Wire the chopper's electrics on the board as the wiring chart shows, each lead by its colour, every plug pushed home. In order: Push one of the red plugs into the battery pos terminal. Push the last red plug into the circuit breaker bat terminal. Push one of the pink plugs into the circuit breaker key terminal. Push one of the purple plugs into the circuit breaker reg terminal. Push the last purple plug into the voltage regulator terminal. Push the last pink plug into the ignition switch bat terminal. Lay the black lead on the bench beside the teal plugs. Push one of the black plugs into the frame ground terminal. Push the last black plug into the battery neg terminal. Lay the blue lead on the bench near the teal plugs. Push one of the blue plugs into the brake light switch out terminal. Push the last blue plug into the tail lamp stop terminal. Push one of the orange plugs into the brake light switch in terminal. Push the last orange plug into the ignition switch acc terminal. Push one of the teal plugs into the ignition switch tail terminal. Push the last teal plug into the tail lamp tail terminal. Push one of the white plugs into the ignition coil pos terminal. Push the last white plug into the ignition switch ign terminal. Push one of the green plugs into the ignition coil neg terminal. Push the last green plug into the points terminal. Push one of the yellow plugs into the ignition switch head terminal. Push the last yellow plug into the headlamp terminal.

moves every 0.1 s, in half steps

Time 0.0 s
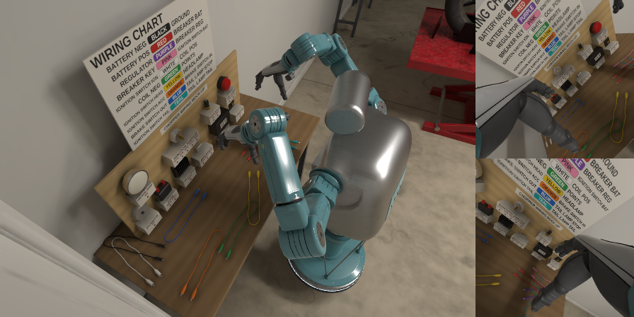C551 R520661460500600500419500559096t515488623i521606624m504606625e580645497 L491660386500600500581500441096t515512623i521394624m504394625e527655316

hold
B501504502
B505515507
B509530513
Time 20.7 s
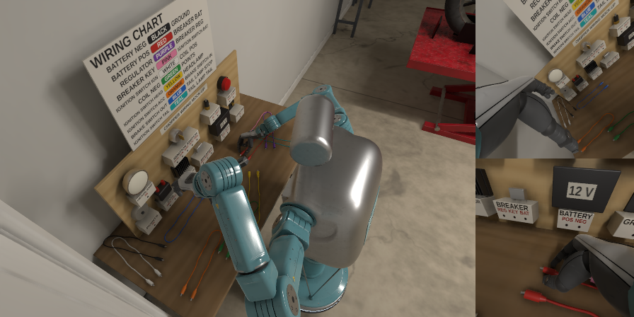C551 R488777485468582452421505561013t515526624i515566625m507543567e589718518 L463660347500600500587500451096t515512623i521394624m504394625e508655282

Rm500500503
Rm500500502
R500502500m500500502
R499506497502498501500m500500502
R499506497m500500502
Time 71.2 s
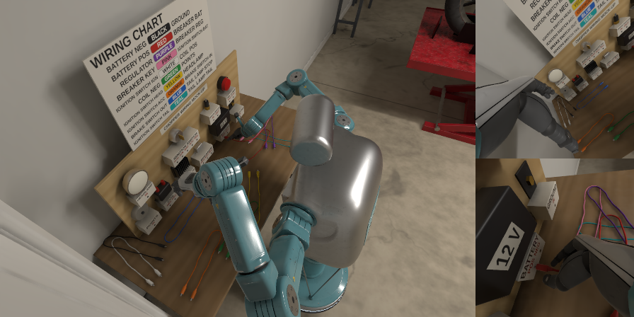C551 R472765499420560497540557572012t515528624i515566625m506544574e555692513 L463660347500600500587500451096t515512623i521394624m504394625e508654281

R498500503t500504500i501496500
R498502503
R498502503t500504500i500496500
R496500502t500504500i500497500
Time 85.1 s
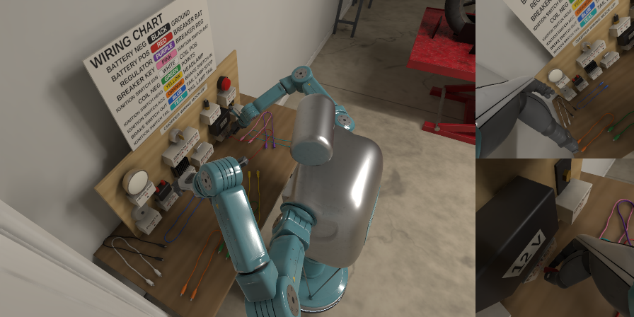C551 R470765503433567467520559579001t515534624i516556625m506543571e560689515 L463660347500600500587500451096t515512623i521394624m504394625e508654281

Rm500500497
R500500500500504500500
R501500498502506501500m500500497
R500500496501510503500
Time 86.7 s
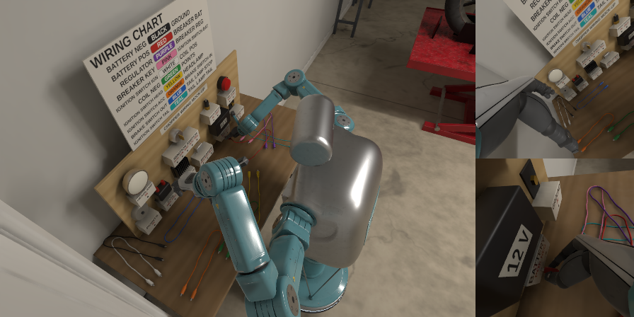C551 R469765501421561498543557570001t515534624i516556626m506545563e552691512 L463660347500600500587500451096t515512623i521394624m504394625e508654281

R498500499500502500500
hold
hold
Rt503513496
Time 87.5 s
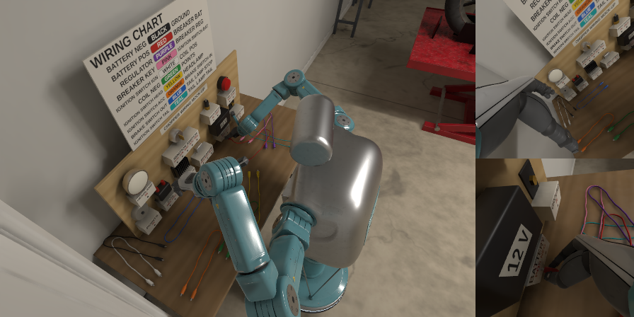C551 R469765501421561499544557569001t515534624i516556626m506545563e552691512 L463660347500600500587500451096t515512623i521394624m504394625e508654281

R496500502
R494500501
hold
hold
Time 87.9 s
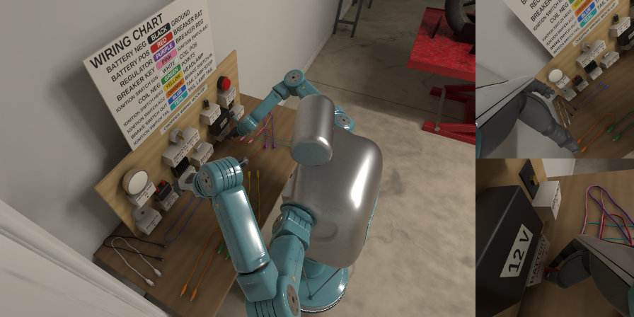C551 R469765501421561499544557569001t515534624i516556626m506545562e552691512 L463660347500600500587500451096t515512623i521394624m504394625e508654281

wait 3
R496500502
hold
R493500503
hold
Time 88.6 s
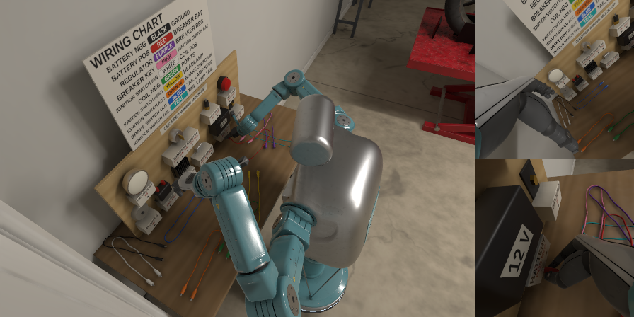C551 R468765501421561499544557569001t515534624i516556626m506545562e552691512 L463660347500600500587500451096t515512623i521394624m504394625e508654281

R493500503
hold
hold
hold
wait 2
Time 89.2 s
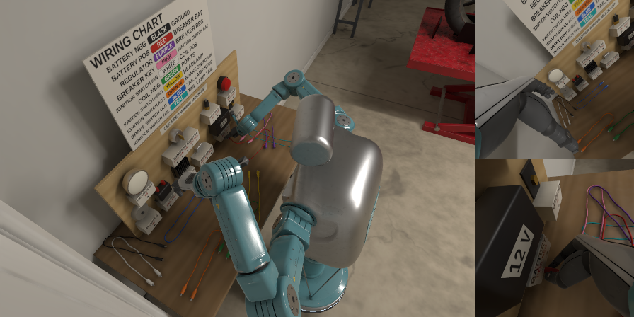C551 R468765502421561499544557569001t515534624i516556626m506545562e552691512 L463660347500600500587500451096t515512623i521394624m504394625e508654281

R493500503
R491500504
hold
hold
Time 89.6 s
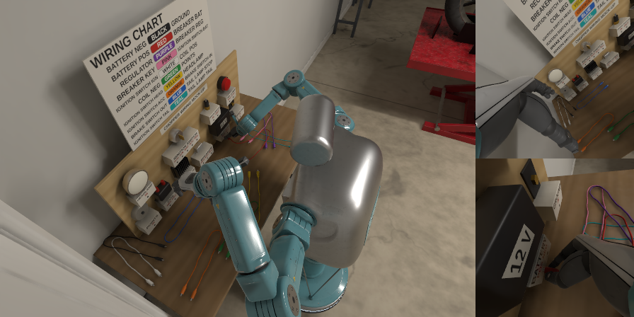C551 R468765502421562499544557569001t514534624i516556626m506545562e552692512 L463660347500600500587500451096t515512623i521394624m504394625e508654281

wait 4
R491498504t506519493i504480491
R490498505
R488498504
R488498504
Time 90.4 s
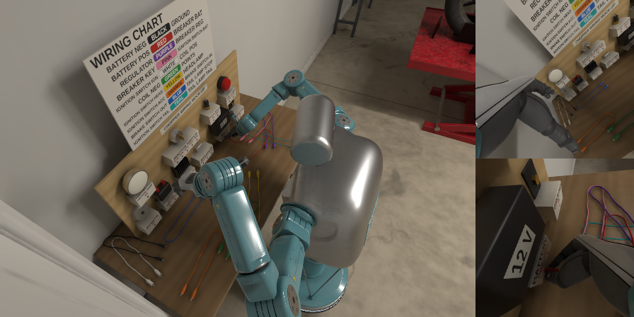C551 R468765502421562499544557569001t515535624i516556626m506545562e551692511 L463660347500600500587500451096t515512623i521394624m504394625e508654281

hold
hold
hold
hold
hold
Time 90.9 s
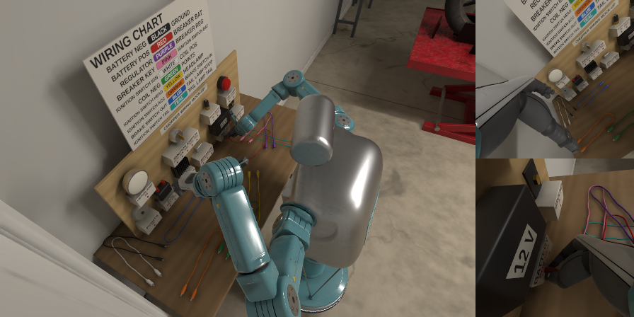C551 R467765502421562499544557569001t515535624i516556626m506545562e551692511 L463660347500600500587500451096t515512623i521394624m504394625e508654281

Rt506517494i504481492
R497500501t506516495i503483493
R500498500t505515495
R499496502t503515495i497483492
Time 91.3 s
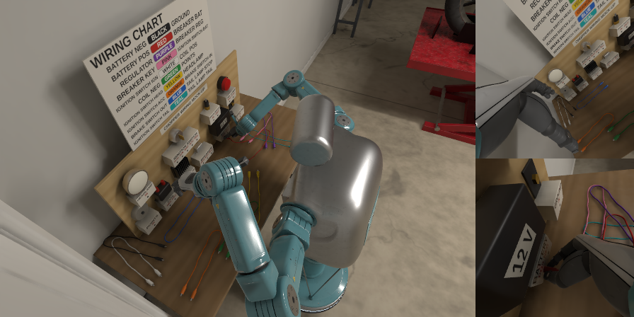C551 R467765502421562499544557569001t517534624i520556626m506545562e551692511 L463660347500600500587500451096t515512623i521394624m504394625e508654281

R504498498t504514495i501485494
R507500497t504514496
Ri502486495
Ri502486495
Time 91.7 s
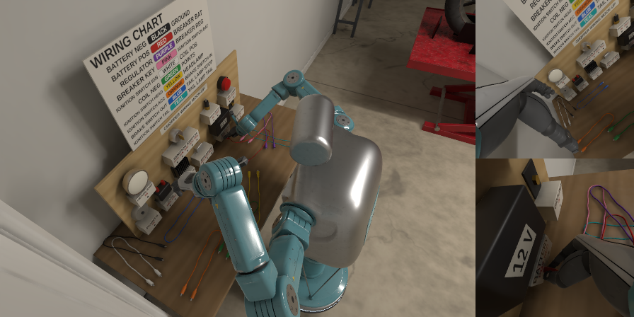C551 R467765502421561499543557569001t517534624i516556626m506545562e551692512 L463660347500600500587500451096t515512623i521394624m504394625e508654281

hold
hold
hold
Rt501507498i501493498
Rt500501500i500501500
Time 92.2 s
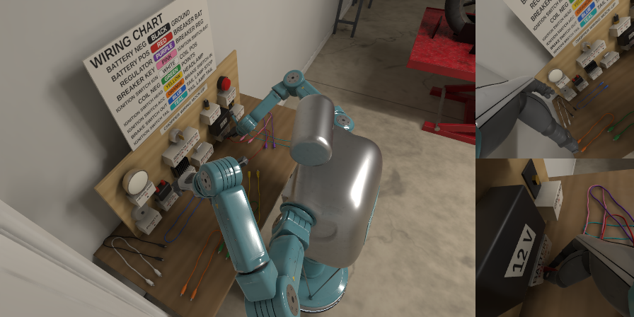C551 R467765502421561499543557569002t517534625i516556626m506545562e551692512 L463660347500600500587500451096t515512623i521394624m504394625e508654281

Rt500499500
Rt500499500i500501500
R503500499t500498500i500502500
Rt500497500i500503500
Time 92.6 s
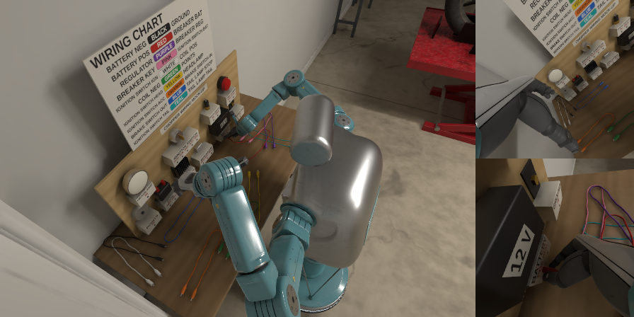C551 R468765501421561499544557569005t517531625i516558626m506545562e552692512 L463660347500600500587500451096t515512623i521394624m504394625e508654281

Rt499492499i499509499m500499504
Rt499495499
Rt498498500m500499507
Rt499501500m500500505
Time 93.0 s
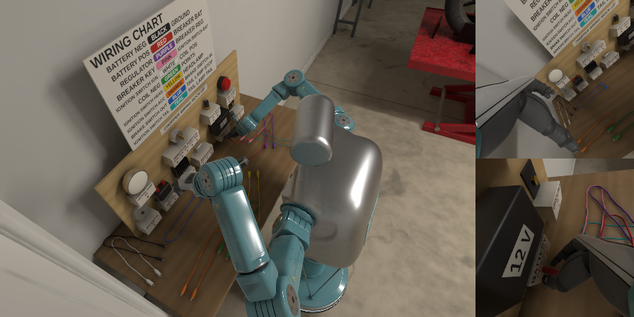C551 R468765501421561499544557569014t516526624i515567625m506543567e552692512 L463660347500600500587500451096t515512623i521394624m504394625e508654281

R504496500
R515488502m500500502
R529478502500498500500i500499500m500500502
R540472499502496501500m500500502e538478514
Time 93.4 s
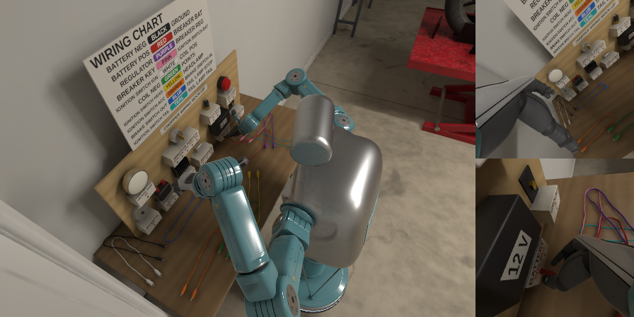C551 R471763502421561499543557570013t516527624i515567625m507543571e555690513 L463660347500600500587500451096t515512623i521394624m504394625e508654281

R542476493504490500500m500500502
R534488483512478500500m500500502
R527498479514470500500
R521500478516470501500m500501502
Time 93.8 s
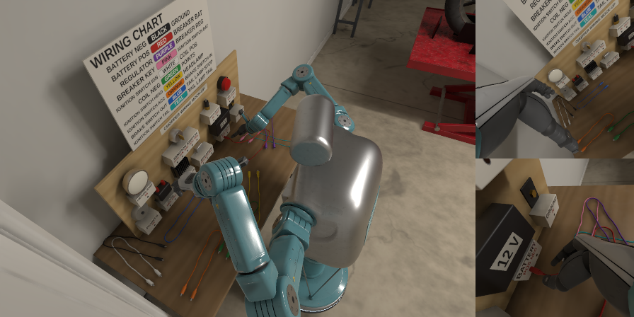C551 R479759499421561492533552579013t516527624i515567625m507543573e562688516 L463660347500600500587500451096t515512623i521394624m504394625e508655281

R519500477516470501500e526514511
R518498478516468501500
R517500480513468501500e531516510
R515500479515468502500e532520508
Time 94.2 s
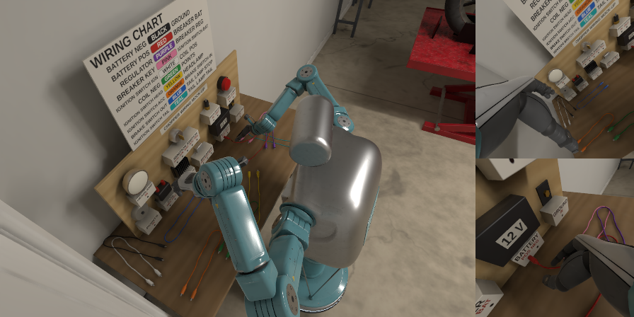C551 R483759494424562481513543590014t516527624i515567625m507544575e568690518 L463660347500600500587500451096t515512623i521394624m504394625e508655282

R516502477515470502500
R515500479516470501500e528516508
R517502480516468501500
R517500480515468502500e538524507
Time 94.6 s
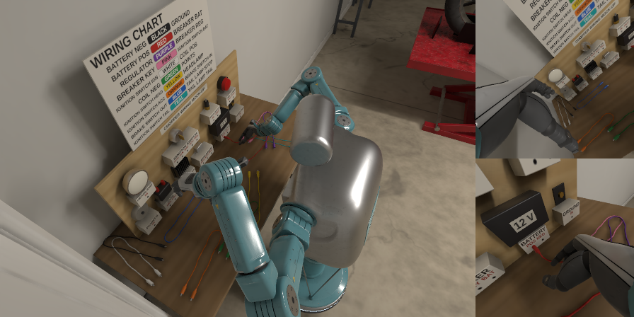C551 R487760489429565472492532594014t516527624i515567625m507544575e574694519 L463660347500600500587500451096t515512623i521394624m504394625e508655281

R515500479515468502500e539526505
R515506479514470500500
R513510480514470500500e527516502
R514514478513468501500e536534503
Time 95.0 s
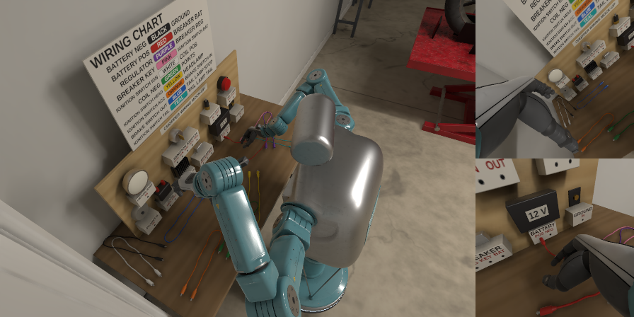C551 R490761484436568464470521593014t516527624i515567625m507544575e580698520 L463660347500600500587500451096t515512623i521394624m504394625e508654281

R514514478512470503500e547560501
R513512482512476503500e553576495
R512510489511478502500e550572488
R510514487512478500500e546568484
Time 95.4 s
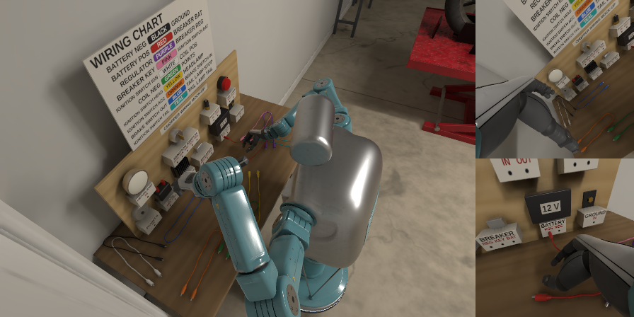C551 R493763480443571458452512587014t516527624i515567625m507544575e590712519 L463660347500600500587500451096t515512623i521394624m504394625e508654281

R510518485512476500500e542568479
R511520483512476503500e537560478
R511522483512476503500e530544481
R508520484511476502500e521530485
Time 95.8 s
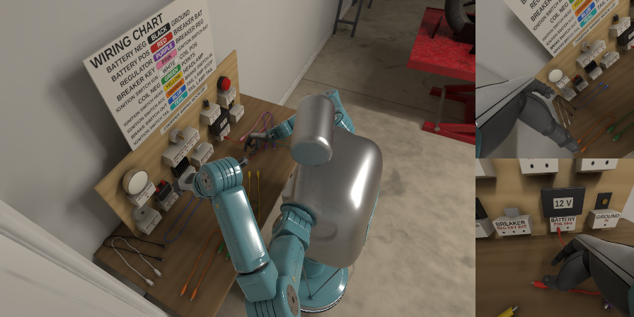C551 R495768476450574456437504578014t516527624i515567625m507544575e598724515 L463660347500600500587500451096t515512623i521394624m504394625e508654281

R507516485509480501500
R506512490507486500500
R503506495504494500500
hold
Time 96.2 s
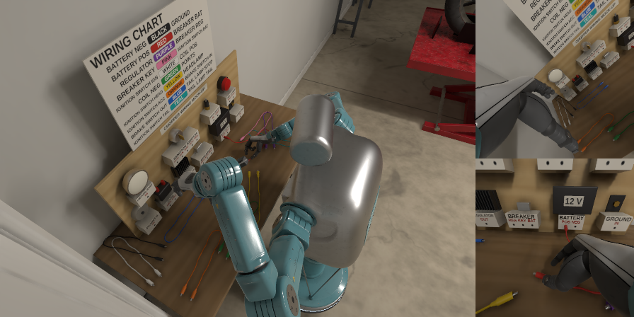C551 R497770474455577455429500571014t516527624i515567625m507544575e599726514 L463660347500600500587500451096t515512623i521394624m504394625e508654281

hold
hold
R497502498e500510496
R493504496
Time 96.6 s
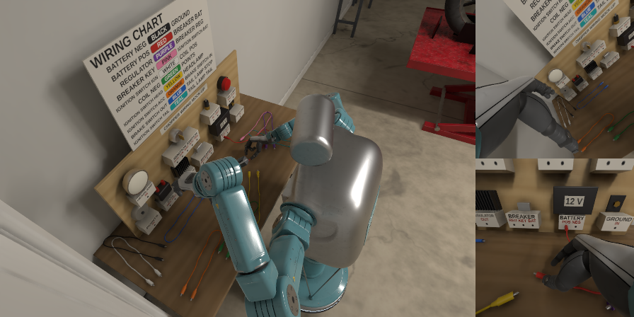C551 R496770474455577455429500571014t516527624i515567625m507544575e599726514 L463660347500600500587500451096t515512623i521394624m504394625e508654281

R491506492e496530488
R489508488e497542482
R489512488e497552475
R487514490500502500500e498556468
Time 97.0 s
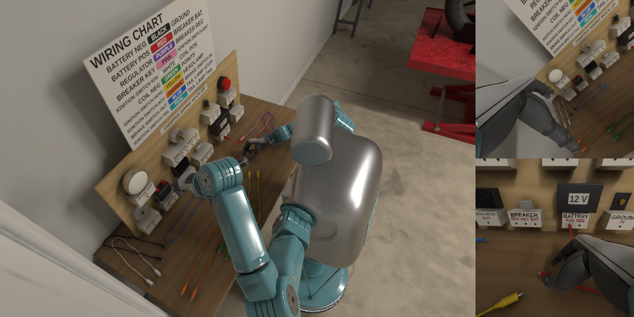C551 R494772472455577455430500571014t516527624i515567625m507544575e599734510 L463660347500600500587500451096t515512623i521394624m504394625e508654281

R489516491e504562460
R493518493500504500500e510562454
R497520498e511554455
R498518499e512542462
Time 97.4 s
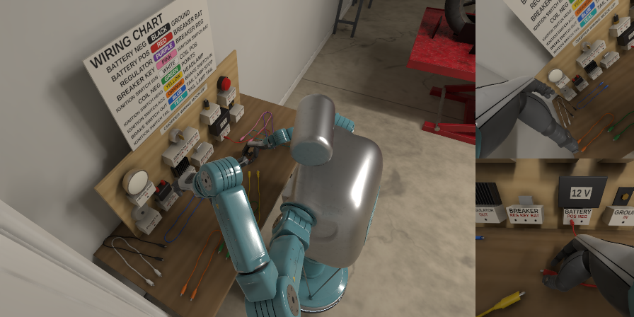C551 R493776470454577455431501572014t516527624i515567625m507544575e600747501 L463660347500600500587500451096t515512623i521394624m504394625e508654281

R500516500e509530470
R501512498e508522476
Rt499500500
hold
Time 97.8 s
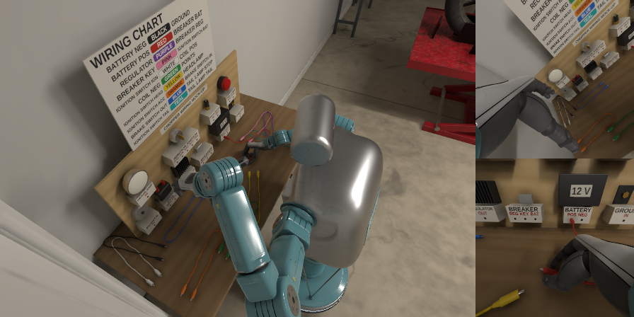C551 R493777470453576456431500572013t516527624i515566625m507544575e601751497 L463660347500600500587500451096t515512623i521394624m504394625e508654281

hold
Rt499504500i500496500
hold
Rt499504500i500496500
R501508498t499504500i500495500
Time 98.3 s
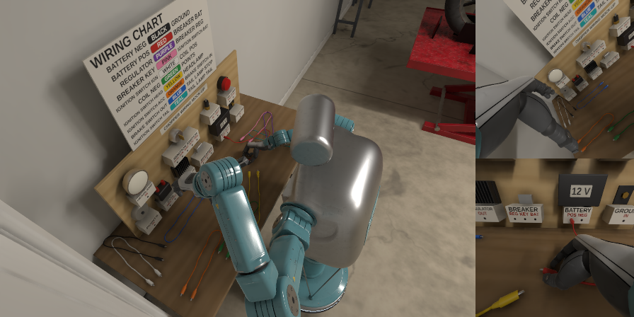C551 R492777471453576456431500572009t516530624i516564626m507544575e601751497 L463660347500600500587500451096t515512623i521394624m504394625e508654281

Rt499504500i500495500
Rt498504500i500494500
Rt499505500i501493500
Rt499505500i501492500
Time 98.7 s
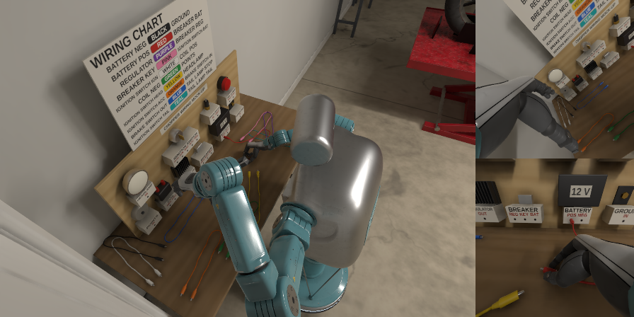C551 R492777471453576456431500572003t516534625i516559627m507544575e601751497 L463660347500600500587500451096t515512623i521394624m504394625e508654281

Rt499505499i501492499
Rt499503499i500494498m500500499
Rt499508497i501490496m500500498
Rt500514495i502485494m500500497
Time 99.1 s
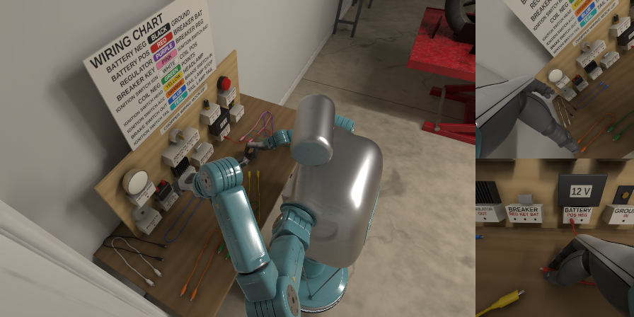C551 R492777471453576456431500572001t517535625i516557626m507544573e601751497 L463660347500600500587500451096t515512623i521394624m504394625e508654281

R501508498t500517494i503483493m500500497
Rm500500497
Rm500500497
Rm500500497
hold
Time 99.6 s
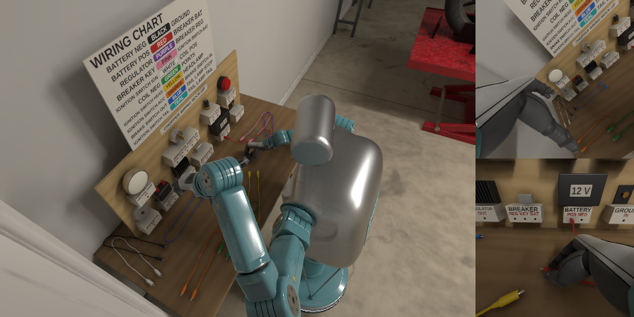C551 R493777471453576456431500572000t517535624i517556626m507544568e601751497 L463660347500600500587500451096t515512623i521394624m504394625e508654281

Rm500500497
hold
Rm500500497
hold
Rm500500497
R501502498
R500492500
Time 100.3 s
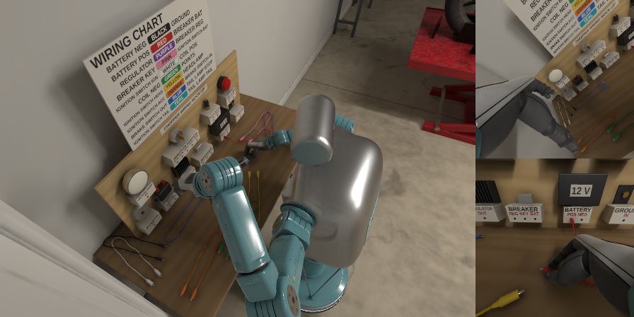C551 R493777470453577456431500572000t517535624i517556626m507544563e601751497 L463660347500600500587500451096t515512623i521394624m504394625e508654281

R498480499
R500468500497502498500t501512496i501488496m500501500
R498468499492508495500t501508498i500492498
R494472499485514490500
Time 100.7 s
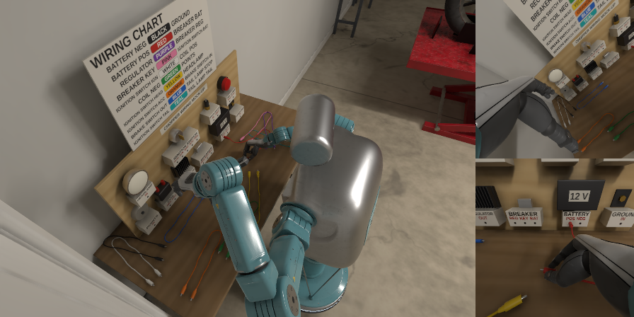C551 R493772470454576455433504574001t515535624i516557626m507545563e599750498 L463660347500600500587500451096t515512623i521394624m504394625e508654281

R488476497479518489500i501491497
R483478497477518488500t502508498
R477482495478518486500
R473484495480518487500
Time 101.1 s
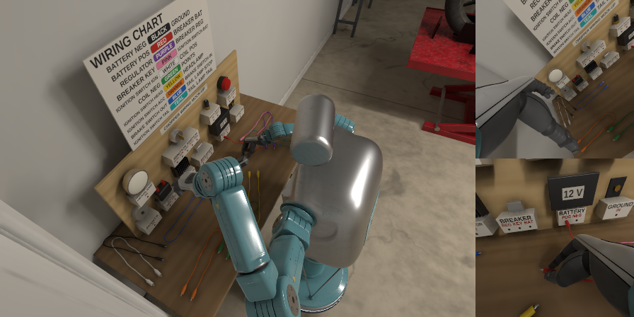C551 R489767469454573449444521580001t516535625i516556626m507545563e590753497 L463660347500600500587500451096t515512623i521394624m504394625e508654281

R471486494480520487500
R471486494478520486500
R468488494478518486500
R469490497480518487500
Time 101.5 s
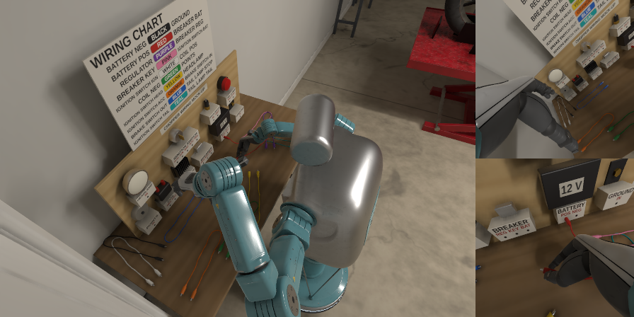C551 R483764468454568444459539582001t516535625i516556626m507545563e578755494 L463660347500600500587500451096t515512623i521394624m504394625e508654281

R471494498480518487500
R472496496480518487500
R473498498483522489500e458508476
R475502499492526495500
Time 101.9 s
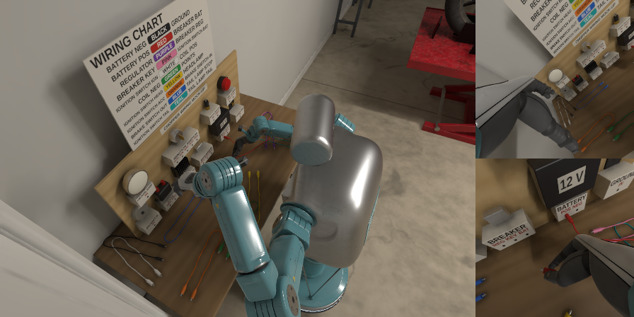C551 R477763467451564441474554580001t516535625i516556626m507545563e568756491 L463660347500600500587500451096t515512623i521394624m504394625e508654281

R479502499498530499500e475498494
R480500502500532500500e477488507
R477500502499532502500e475486506
R477502500499530502500e473486502
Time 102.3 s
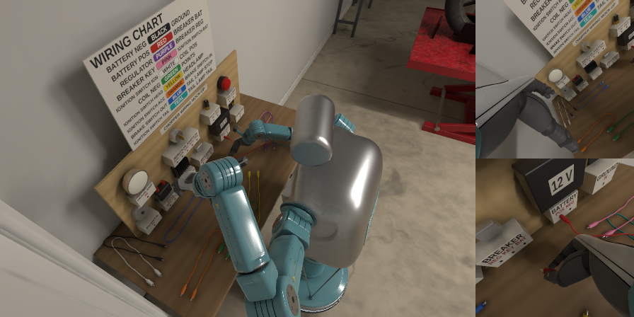C551 R471763468439564452493555583001t516535625i516556626m507545563e563754490 L463660347500600500587500451096t515512623i521394624m504394625e508654281

R477502500498530499500e471486501
R477502502498532499500e468484499
R476502504500532500500e466484498
R474502505500532500500e463482498
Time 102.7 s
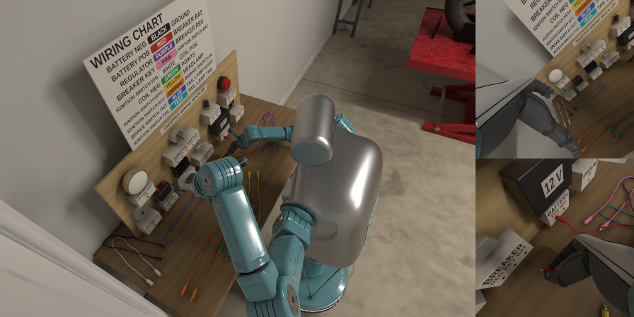C551 R466764469430563467512556582001t516535625i516556626m507545563e556751490 L463660347500600500587500451096t515512623i521394624m504394625e508654281

R471502505499530502500e460480496
R471504505497530501500e461478495
R475504506498530499500e464478494
R479502508500528500500e465476495
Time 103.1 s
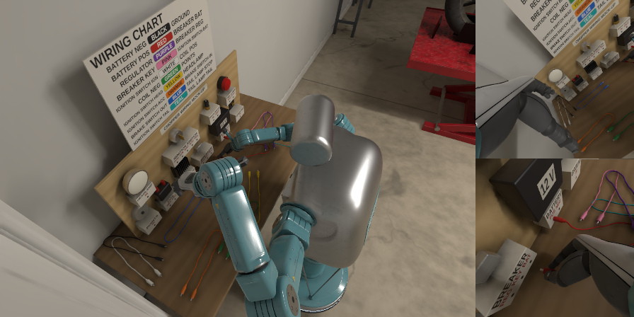C551 R460765471424563483530557576001t516535625i516556626m507545563e548746489 L463660347500600500587500451096t515512623i521394624m504394625e508654281

R482502506500522500500e472478496
R485502505500518500500
R489502503500512500500e486490496
R496502500
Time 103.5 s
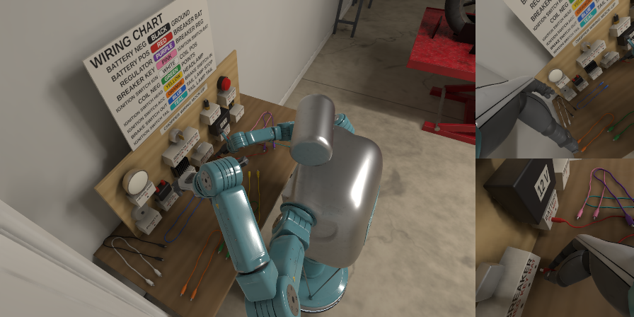C551 R457765472422563493540557572001t516535625i516556626m507545563e543743488 L463660347500600500587500451096t515512623i521394624m504394625e508654281

hold
hold
hold
hold
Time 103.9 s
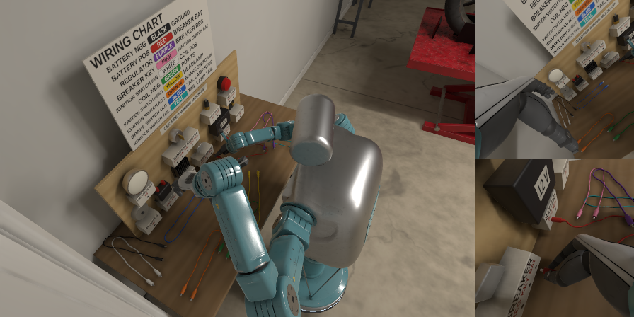C551 R457765472422563494540557571001t516535625i516556626m507545563e543743488 L463660347500600500587500451096t515512623i521394624m504394625e508654281

Rt502509497i501493498m500500501
hold
hold
hold
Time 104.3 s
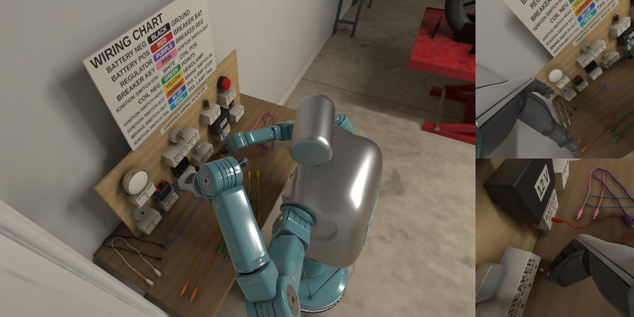C551 R457765472422563494540557571000t516536624i516557626m507545564e543743488 L463660347500600500587500451096t515512623i521394624m504394625e508654281

hold
hold
hold
hold
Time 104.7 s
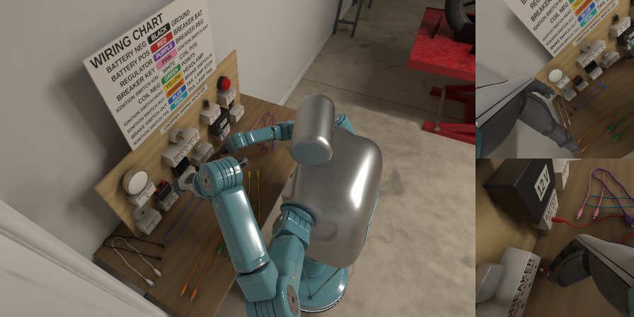C551 R457765472422563494540557571000t516536624i516557626m507545564e543743488 L463660347500600500587500451096t515512623i521394624m504394625e508654281

hold
hold
hold
hold
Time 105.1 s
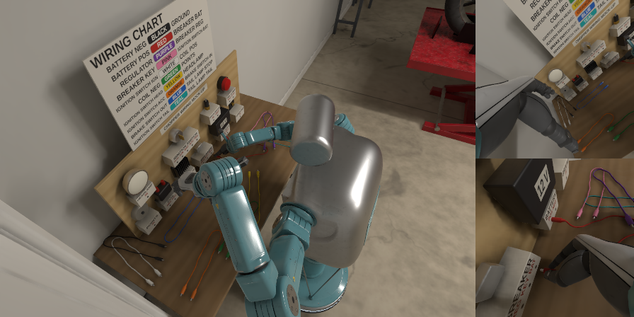C551 R457765472422563494540557571000t517536624i516557626m507545564e543743488 L463660347500600500587500451096t515512623i521394624m504394625e508654281

hold
hold
hold
hold
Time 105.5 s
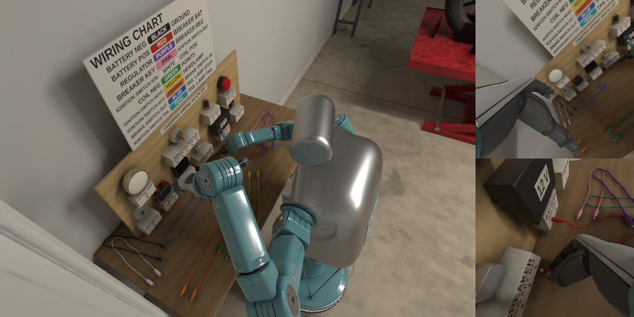C551 R457765472422563494540557571000t517536624i516557626m507545564e543743488 L463660347500600500587500451096t515512623i521394624m504394625e508654281

hold
Rt499505499i501493497
Rt498504499i501494497m500500499
Rt499505499i501493498
